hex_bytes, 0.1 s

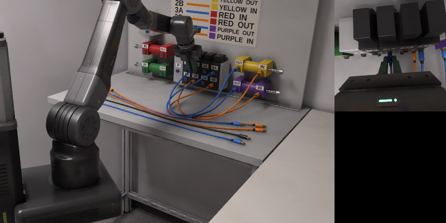R 126 449 1699, 26 87 41, 84 0 -54, 12. Base. Camera 565, 1 36 93, 100 -4 0

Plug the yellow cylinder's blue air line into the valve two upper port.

7FB7FE7FF800800800C7B800800800
